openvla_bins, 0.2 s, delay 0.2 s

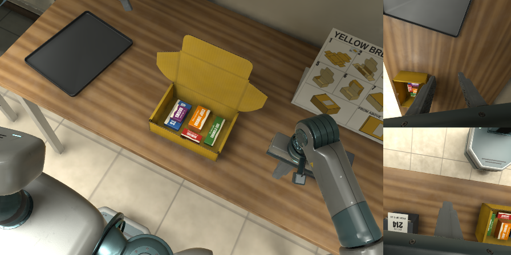R 238 127 950, -9 45 89, -90 -43 12, 0. L -195 -407 1101, 25 56 79, 19 -83 53, 53. Base. Camera 1861, 9 -44 -89

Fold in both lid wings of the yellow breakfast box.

126 126 128 128 128 128 0 126 127 130 128 128 128 106 117 114 128
